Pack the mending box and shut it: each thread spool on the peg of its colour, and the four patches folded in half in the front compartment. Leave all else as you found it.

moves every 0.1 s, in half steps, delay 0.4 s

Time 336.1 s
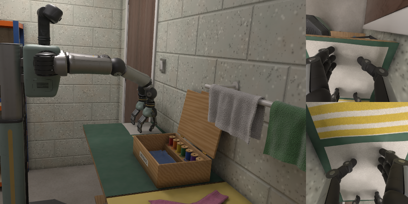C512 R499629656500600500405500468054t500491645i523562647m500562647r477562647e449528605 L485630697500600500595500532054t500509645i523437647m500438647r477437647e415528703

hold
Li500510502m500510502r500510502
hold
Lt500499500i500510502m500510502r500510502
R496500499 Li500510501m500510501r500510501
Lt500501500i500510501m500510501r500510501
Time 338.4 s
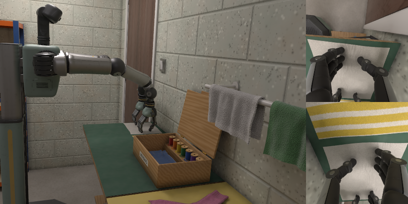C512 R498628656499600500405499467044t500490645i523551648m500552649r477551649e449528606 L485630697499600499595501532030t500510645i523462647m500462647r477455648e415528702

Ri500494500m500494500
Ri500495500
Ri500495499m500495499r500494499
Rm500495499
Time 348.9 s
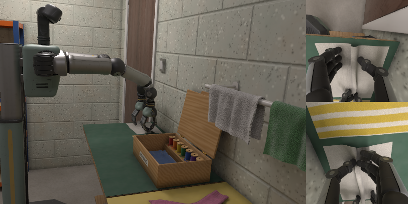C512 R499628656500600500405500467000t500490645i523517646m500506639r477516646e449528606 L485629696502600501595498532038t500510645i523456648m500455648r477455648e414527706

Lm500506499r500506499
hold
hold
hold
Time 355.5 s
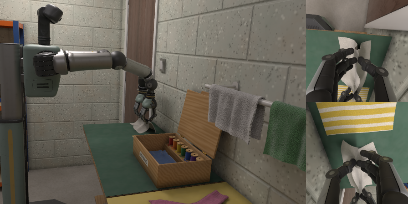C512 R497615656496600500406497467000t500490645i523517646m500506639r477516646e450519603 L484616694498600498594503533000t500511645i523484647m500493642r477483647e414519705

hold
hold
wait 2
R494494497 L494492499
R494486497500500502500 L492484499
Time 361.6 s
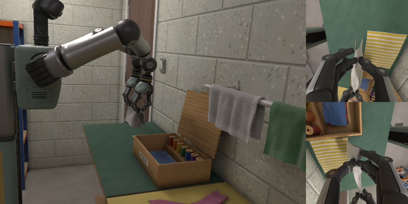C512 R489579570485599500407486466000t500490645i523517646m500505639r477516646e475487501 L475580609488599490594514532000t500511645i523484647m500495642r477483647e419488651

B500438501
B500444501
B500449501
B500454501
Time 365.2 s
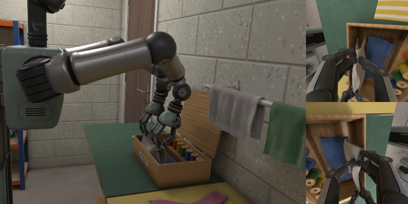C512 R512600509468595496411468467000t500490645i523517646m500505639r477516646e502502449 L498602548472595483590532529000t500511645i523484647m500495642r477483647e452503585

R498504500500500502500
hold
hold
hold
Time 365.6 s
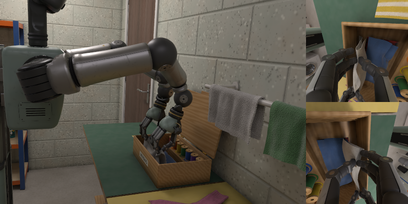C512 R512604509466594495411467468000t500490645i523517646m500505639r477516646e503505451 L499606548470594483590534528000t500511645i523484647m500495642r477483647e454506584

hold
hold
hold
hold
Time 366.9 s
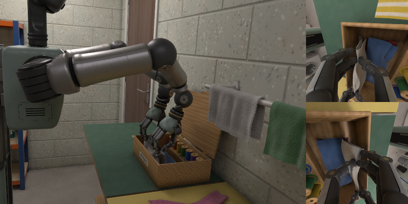C512 R512604509465594495412466468000t500490645i523517646m500505639r477516646e503504451 L499606548470594483590534528000t500511645i523484647m500495642r477483647e454506583

R481494493499500504500 L494496499500500502500
R483504495497500504500 L494500499
R487510496 L496502499500500502500
R490512496500500502500 L496504499
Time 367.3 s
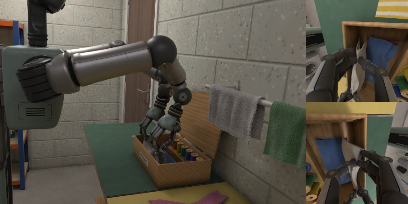C512 R511601508465594495412466467000t500490645i523517646m500505639r477516646e503503449 L498605547470594482590534529000t500511645i523484647m500495642r477483647e454505584

R496512497
R498510498 L496500497
R498506500 L496500497
hold
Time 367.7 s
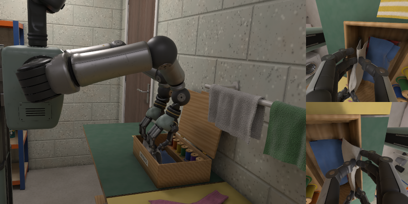C512 R508602507463593494413463467000t500490645i523517646m500505639r477516646e503504448 L498605548469593482589536528000t500511645i523484647m500495642r477483647e454506583

R496500499
hold
hold
hold
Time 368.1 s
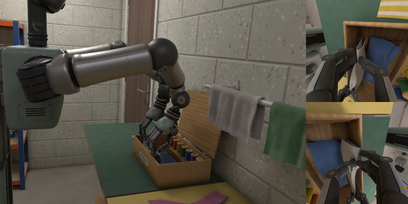C512 R508604507463593494413463467000t500490645i523517646m500505639r477516646e504505448 L498606547468593482589536528000t500511645i523484647m500495642r477483647e454506583

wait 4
R502500500 L500500500
R506502501500500498500 L502502500500500498500
R510504504 L504502501
R515506507500500498500 L508504503500500498500
R521508508501500496500 L513504506501500496500
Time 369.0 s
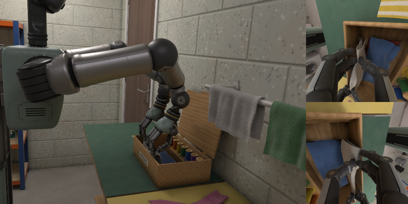C512 R508604507463593494413463467000t500490645i523517646m500505639r477516646e504505448 L498606547468593482589536528000t500511645i523484647m500495642r477483647e454506583

R525508508503500492500 L517504507501500494500
R527506509503500492500 L521506508503500494500
R527506509503500492500 L521506508503500494500
R527508511502502488500 L521508508503500492500m500508496
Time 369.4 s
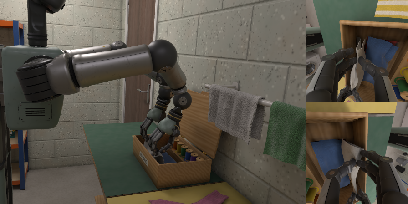C512 R511606508464593494412465467000t500490645i523517646m500505639r477516646e503506451 L500607548470594482590534528000t500511645i523484647m500495642r477483647e455507582

R525508510502502486500 L523510508506498489500
R523508510502500486500 L523510508508498487500
R523510508505500485500 L521510508509500485500
R523514508505502481500e500500498 L519514507507500483500
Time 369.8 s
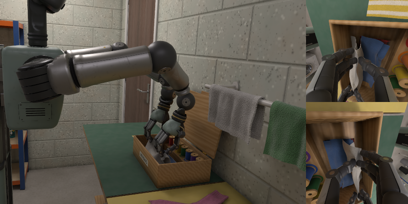C512 R518608510471596496410471467000t500490645i523517646m500505639r477516646e503507453 L506609550474595484591529529000t500511645i523484647m500495642r477483647e456508580

R521516506508502479500 L519516505508498479500
R519518507508502479500 L517518507508498479500
R517520505508502479500 L515518507508498479500
R515522505506500479500 L513522504508498477500
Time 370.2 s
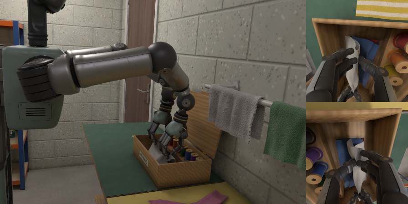C512 R524611513482598499407483467000t500490645i523517646m500505639r477516646e503507453 L511612552485598489594518531000t500511645i523484647m500495642r477483647e456509582

R513522504505500481500 L511522504510500479500e497504508
R511522504505502481500 L508520503509500483500
R510518504505502483500 L506514501507500485500
R506512501502500488500 L504512501504498489500
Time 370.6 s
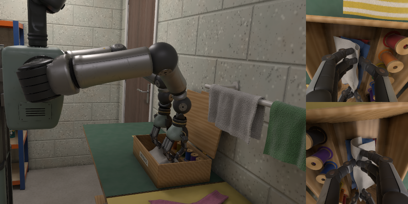C512 R529615514497600504406499467000t500490645i523517646m500505639r477516646e504508449 L515617553501600495594501533000t500511645i523484647m500495642r477483647e453510586

R502506500501500492500 L502508502503498492500
R500502502
hold
hold
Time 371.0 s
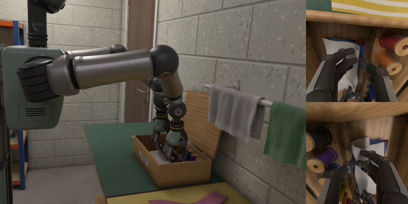C512 R531620515509599507406511468000t500490645i523517646m500505639r477516646e505510448 L518620554512599500594489533000t500511645i523484647m500495642r477483647e453510587

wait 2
R496492499500500502500 L498492500500502502500
R494484497499500506500 L496484499497502506500
R492474497496500510500 L494474497496500510500
R489468496496498511500 L490468496496500511500
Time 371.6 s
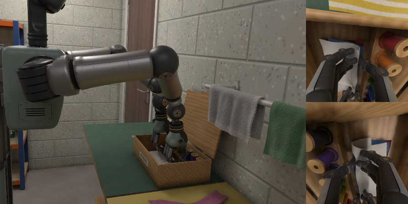C512 R532620515511599507406512468000t500490645i523517646m500505639r477516646e505510448 L518621554513599501594488533000t500511645i523484647m500495642r477483647e453511588

R485458495496498513500 L487458496496502513500
R481450493495500515500 L483452495495502515500
R479450492496500513500 L479450492494500513500
R477450490498500512500 L477450492494500511500
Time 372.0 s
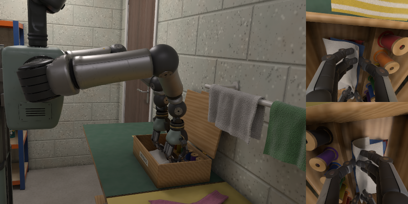C512 R531617515505600505406507468000t500490645i523517646m500505639r477516646e504508448 L517617554508600499594493533000t500511645i523484647m500495642r477483647e453508587

R477452490498500512500 L477452492496500510500
R477452492498500510500 L477452492496500510500
R475452492496500510500e490472500 L475452492494500509500
R473452489497498508500e490470500 L471454491497500508500
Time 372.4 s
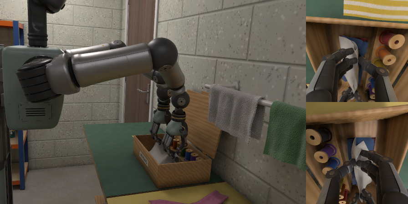C512 R527607514495600503406497467000t500490645i523517646m500505639r477516646e503503447 L514607553498600495595504532000t500511645i523484647m500495642r477483647e451503586

R469454489497498506500e491474492 L469454491497502506500
R468456488499500504500 L468454488
R468456488499500504500 L468456488499500504500
R468456488 L468456488
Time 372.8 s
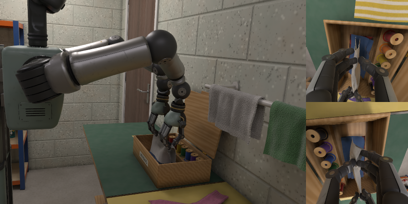C512 R522596512488599501406489467000t500490645i523517646m500505639r477516646e501496445 L509597551492599491594511532000t500511645i523484647m500495642r477483647e449498587

R468458488499500504500 L468460488499500504500e486474502
R466460488 L463460490e484472501
R460468485498500502500 L460466487e479470503
R454474484498500502500 L454474484500500502500e477470504
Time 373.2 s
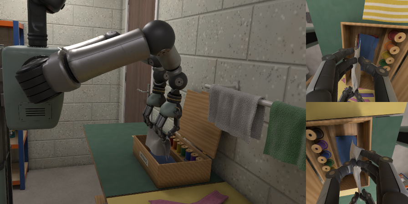C512 R515587510485599501407486467000t500490645i523517646m500505639r477516646e499491441 L502588549489599490594514531000t500511645i523484647m500495642r477483647e445492589

R452482482499500504500 L450484483499500504500e481480507
R450490481499500504500 L448490483499500504500
R450504481497500506500 L452504484497500506500
R454516484497500506500 L456516484497500506500
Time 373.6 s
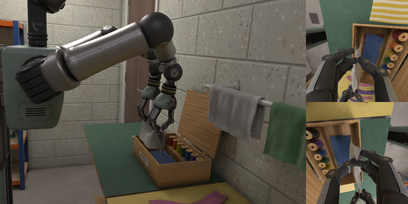C512 R508579507484599500407485467000t500490645i523517646m500505639r477516646e498487436 L494580546487599490594515531000t500511645i523484647m500495642r477483647e440485591

R465532490497498508500 L466532488497502508500
R479542492499498508500 L479540492497502508500
R490542496499500508500 L490542496497500508500
R496536497499500508500 L498536498499500506500
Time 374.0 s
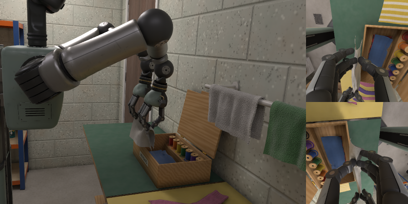C512 R497578503481598499407481467000t500490645i523517646m500505639r477516646e498488432 L484579543484598489593519531000t500511645i523484647m500495642r477483647e437485594

R498526500e506512513 L498526500499500504500
R498516500500500502500 L496518499
R498506500
R496502499 L496502499500500500500
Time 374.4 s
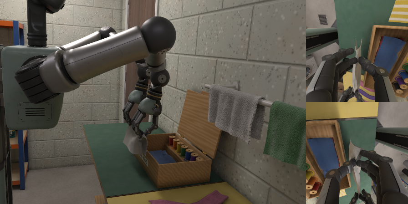C512 R493587502475597497409476467000t500490645i523517646m500505639r477516646e501494433 L480588541479597487592524530000t500511645i523484647m500495642r477483647e440491595

hold
hold
hold
hold
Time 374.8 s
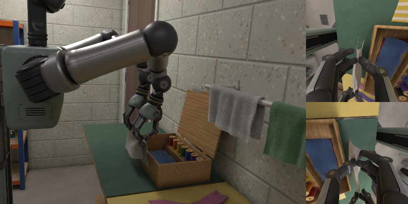C512 R493590502474596497409474467000t500490645i523517646m500505639r477516646e501495434 L480591541478597487592525530000t500511645i523484647m500495642r477483647e441492595

L498498500
hold
R500500500 L500500500
R504502501 L504502501500500502500
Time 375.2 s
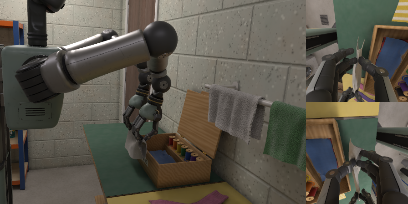C512 R493590502474596497409474467000t500490645i523517646m500505639r477516646e501495434 L480591541477597487592526530000t500511645i523484647m500495642r477483647e441492595

R508506503498500502500 L510506502
R513508504497500504500 L513508504497500504500
R519512507499500504500 L517512507
R523516508499500504500 L523514508497500504500
R525518508499500506500 L527516507497500506500
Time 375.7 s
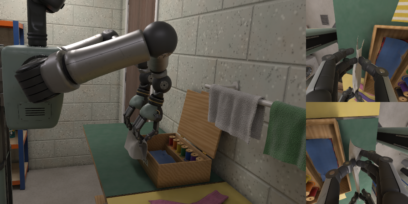C512 R494591502473596496409473467000t500490645i523517646m500505639r477516646e502495435 L481592542476596487592527530000t500511645i523484647m500495642r477483647e442493594

R527516509499500506500 L527518509497500506500
R527516509499500506500 L525518508497500504500
R525516508499500504500 L523518508497500504500
R523518508500500502500 L523520508497500504500
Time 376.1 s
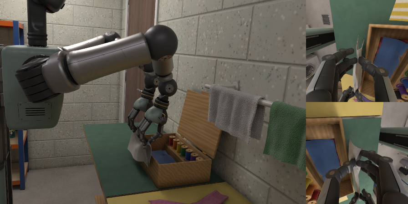C512 R500595504469595495410470468000t500490645i523517646m500505639r477516646e502498439 L486595543473595485591531529000t500511645i523484647m500495642r477483647e445496591

R523520508 L523520508
R523522508 L523522508
R523522508 L523522506
R523522508 L523522506
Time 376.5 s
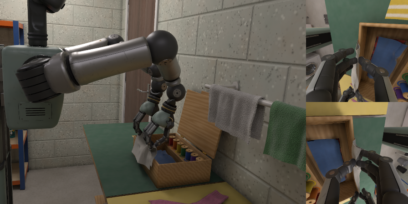C512 R506599506466594495412466468000t500490645i523517646m500505639r477516646e503501445 L492600545470594483590534528000t500511645i523484647m500495642r477483647e450499587

R521522508 L521522508
R521524508 L521522508
R521522508 L521522508
R519522507500500498500 L521522506500500498500
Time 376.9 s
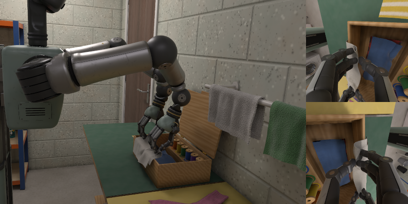C512 R511604508466594495412466468000t500490645i523517646m500505639r477516646e503504450 L498605547469594483589535528000t500511645i523484647m500495642r477483647e453503583

R519524505501500494500 L519524507503500494500
R517524507502500490500 L517524507506500491500
R517524507502500488500 L515524505506500489500
R515524505502502486500 L517524505506498489500
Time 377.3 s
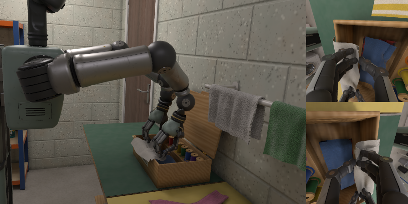C512 R516609510466594495412466468000t500490645i523517646m500505639r477516646e503508455 L503610549470594483590534528000t500511645i523484647m500495642r477483647e457507579

R517522505504502487500 L519522507506498487500
R519518507507500483500 L519520507507500483500
R519516507508500479500 L519516507508500479500
R519512507508502477500 L519512507508498477500
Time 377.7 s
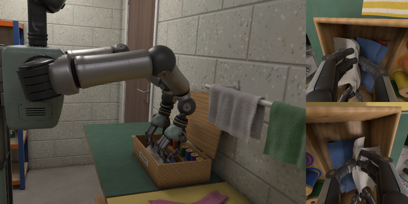C512 R521615511474596496409474468000t500490645i523517646m500505639r477516646e503511456 L507616550476596486592527530000t500511645i523484647m500495642r477483647e457510578

R519508505508502479500 L517508507508498479500e494496509
R517506505506502479500 L517506505508498479500
R515506505506502477500e499492496 L517504505508498477500
R515502505506500479500e501496496 L515504507510500479500
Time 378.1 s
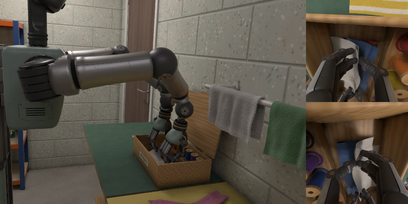C512 R526619513487599501406488467000t500490645i523517646m500505639r477516646e504512452 L512620552490599491594512531000t500511645i523484647m500495642r477483647e456511582

R511500504505500483500e501498496 L509502506509500483500
R508502503504500487500e500500498 L508500503506500487500
R504502503502500490500e500504502 L504500501503500492500
R502498500 L502498500501500496500
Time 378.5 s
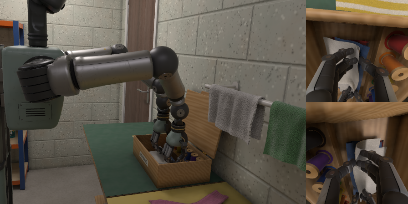C512 R530620515503600505405505468000t500490645i523517646m500505639r477516646e505510450 L517622554505600497595496532000t500511645i523484647m500495642r477483647e454509585

R498498500500500498500 L500500500500500498500
L498498500
hold
hold
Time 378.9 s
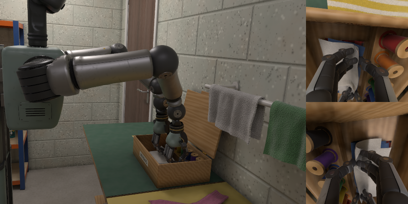C512 R532621515510599506406512468000t500490645i523517646m500505639r477516646e505510449 L518622554512599500594489532000t500511645i523484647m500495642r477483647e454509585

hold
R498494500500500502500 L498494500500500502500
R496488497499500504500 L496488499499500504500
R492482497499500506500 L492478499497500506500
R490474496496500510500 L490470498497500508500
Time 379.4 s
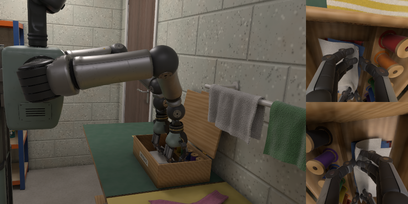C512 R532621515511599507406512468000t500490645i523517646m500505639r477516646e505510449 L518622554512599500594488532000t500511645i523484647m500495642r477483647e454509586

R490466498496500513500 L489464496496500511500
R488462498496500513500 L487460496496500513500
R485460495498500512500 L485458495496500511500
R483458493498498512500 L483460495496500510500
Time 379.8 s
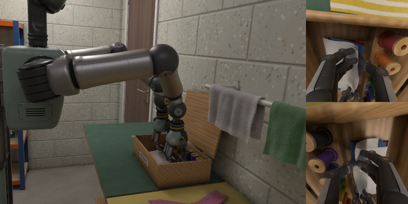C512 R531617515506600505406507468000t500490645i523517646m500505639r477516646e504508449 L517618554508600499594493532000t500511645i523484647m500495642r477483647e453507585

R479458492498498510500 L481460493496500510500
R479460492497500508500 L481460493497500508500
R479460490497500508500 L479462492497500508500
R479460492498500510500 L481460495495500507500
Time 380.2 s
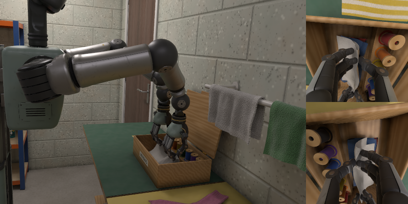C512 R528609514496600504405498467000t500490645i523517646m500505639r477516646e503504448 L514610553500600496595502532000t500511645i523484647m500495642r477483647e452503585

R479458492499500508500 L481460495495500507500
R477460492499500508500 L479462492497500508500
R475462490499500506500 L475462490499500506500
R473464489497500504500e493478495 L473464491499500504500
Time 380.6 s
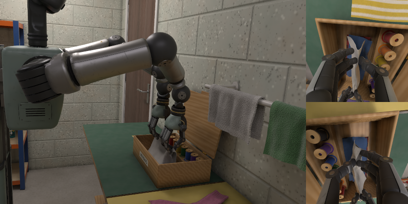C512 R524600513490599502406491467000t500490645i523517646m500505639r477516646e502500446 L511601552494600493594508532000t500511645i523484647m500495642r477483647e450498585

R473464491e491476494 L473464491
R473464491500498502500e491478492 L473466491499502504500
R471464489499500504500 L473464491
R473464489 L473464489e486476502
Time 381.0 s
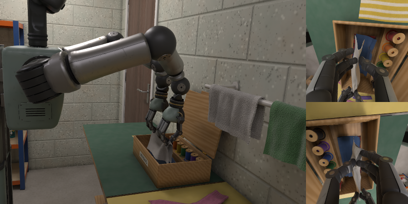C512 R519592511486599501406487468000t500490645i523517646m500505639r477516646e501495444 L506593550490599491594512532000t500511645i523484647m500495642r477483647e448494586

R471466489500500502500 L473464491500500502500e485476504
R469466489500498502500 L471466491e487482504
R468470488 L468470488e487486506
R464476488498500502500 L464476488500500502500e484488509
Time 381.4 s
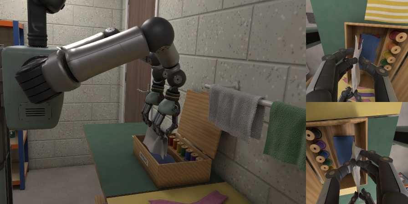C512 R513585509485599501406486468000t500490645i523517646m500505639r477516646e499490440 L501586548489599491594514531000t500511645i523484647m500495642r477483647e444489588

R460482487 L466482488e486490510
R458488485 L466488488e486494512
R458494485 L464494488
R458500485 L462500487
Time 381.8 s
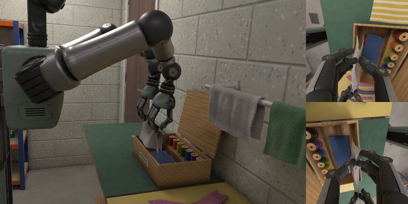C512 R507579507484599500407485467000t500490645i523517646m500505639r477516646e498487436 L494580546487599491594515531000t500511645i523484647m500495642r477483647e440485590

R462510485 L466512488
R468518488 L471526489
R485526495 L489536496
R506528503 L506536501
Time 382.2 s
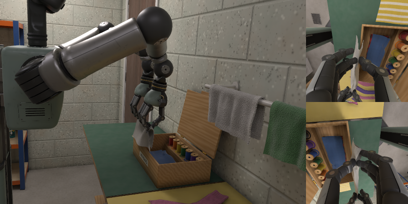C512 R498577503484599500407484467000t500490645i523517646m500505639r477516646e497486432 L487578543487599491594515531000t500511645i523484647m500495642r477483647e437484593

R523522508 L519526507
R532512512 L529516511
R532504512 L527506509
R527502509 L521502508
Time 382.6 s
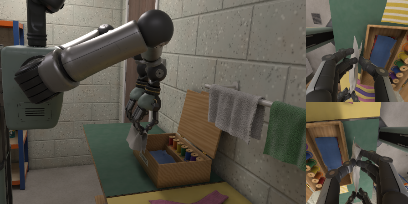C512 R495582502483599500407484467000t500490645i523517646m500505639r477516646e499489431 L484585542487599490594515531000t500511645i523484647m500495642r477483647e438488594

R517500505 L513500506
R510500504 L508500503
hold
R500498500
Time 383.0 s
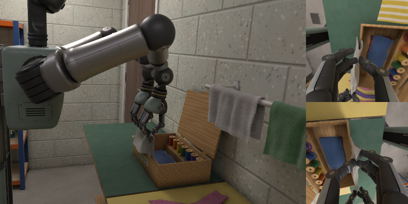C512 R502585505483599499407484467000t500490645i523517646m500505639r477516646e499490435 L490588545487599490594516531000t500511645i523484647m500495642r477483647e441489592

hold
hold
hold
hold
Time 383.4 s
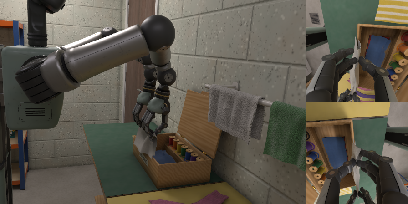C512 R504585506483599500407484467000t500490645i523517646m500505639r477516646e500491436 L491588545487599490594516531000t500511645i523484647m500495642r477483647e441490592

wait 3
L498498500
R500498500 L500496500
R502498500 L502496500
R504498503 L502496500
R504496503 L502494500
R502496500 L502494500498500500500
R502496500502500498500 L500496500
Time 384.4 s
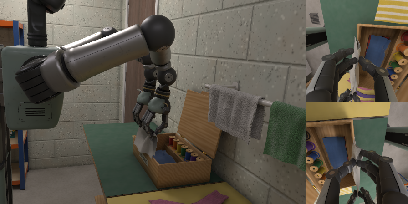C512 R504585506483599500407484467000t500490645i523517646m500505639r477516646e499490436 L492587545487599490594515531000t500511645i523484647m500495642r477483647e441489592

L498496500
L498496500
hold
hold
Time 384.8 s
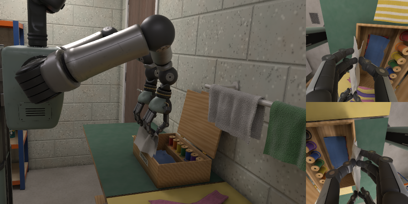C512 R505584506483599500407484467000t500490645i523517646m500505639r477516646e499490436 L493587545487599490594516531000t500511645i523484647m500495642r477483647e441489592

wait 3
R500498500
hold
R502500500 L498500500
R504500503498500500500
